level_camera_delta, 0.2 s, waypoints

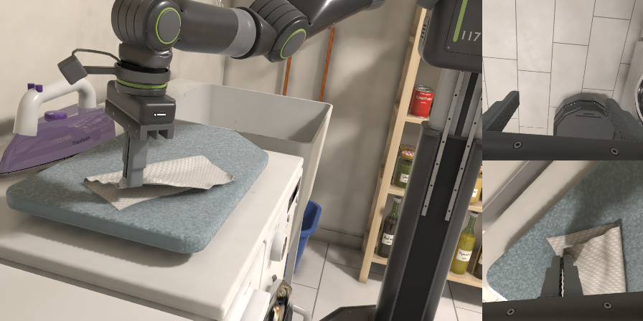R -121 249 594, -5 100 2, -60 -5 80, 3. L 609 252 383, 0 100 0, -96 0 28, 110. Camera 334, 4 33 94, 99 -11 0

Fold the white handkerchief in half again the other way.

R497492497500500500502 L500500500500500500500
